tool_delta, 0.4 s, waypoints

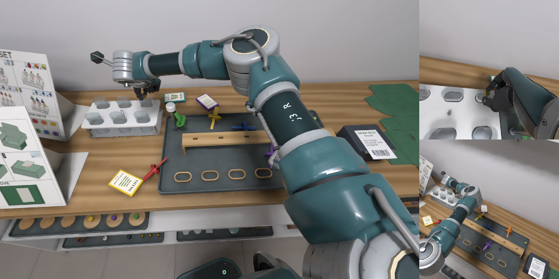R -248 452 552, -28 96 8, 29 0 96, 5, tips 15 32 124, 15 61 126, 7 44 71, -10 40 62, -21 39 56. Base. Head -21 53. Camera 1445, 0 80 60, 100 0 0

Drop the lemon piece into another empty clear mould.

R500500501500500501507t500495500i499506500m500500500r500500500l501500501 B500501500 E504500
